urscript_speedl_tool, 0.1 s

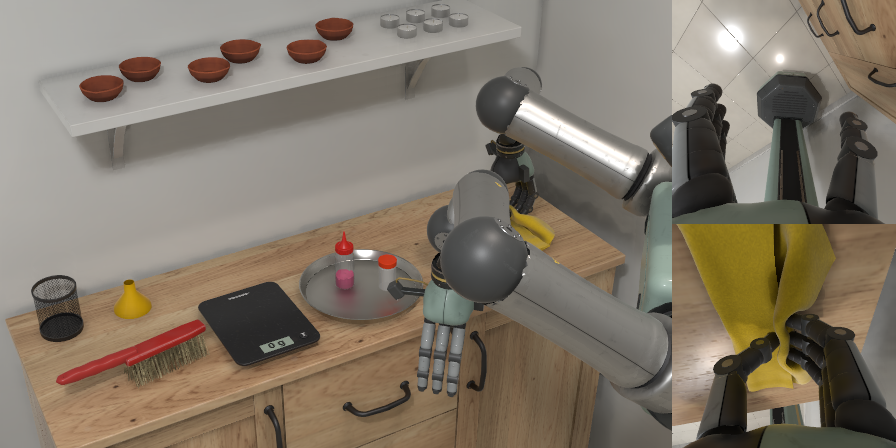R 367 1088 1850, 10 99 4, 89 -11 44, 6, tips 0 -13 145, 23 9 146, 0 11 147, -23 9 146. L 159 990 1229, 0 100 0, 29 0 96, 126, tips 0 76 145, 23 -74 147, 0 -74 147, -23 -74 147. Camera 1929, -1 52 86, 100 2 0

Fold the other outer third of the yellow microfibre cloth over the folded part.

speedl(in_tool([-0.002, -0.006, 0.004, 0.00, 0.00, 0.00]), a=5) # right
rq_move(248) # right
set_thumb([0.000, 0.000, 0.000]) # right
set_index([0.000, 0.000, 0.000]) # right
set_middle([0.000, 0.000, 0.000]) # right
set_ring([0.000, 0.000, 0.000]) # right
speedl(in_tool([0.000, 0.000, 0.000, 0.00, 0.00, 0.00]), a=5) # left
rq_move(0) # left
set_thumb([0.000, 0.000, 0.000]) # left
set_index([0.000, 0.000, 0.000]) # left
set_middle([0.000, 0.000, 0.000]) # left
set_ring([0.000, 0.000, 0.000]) # left
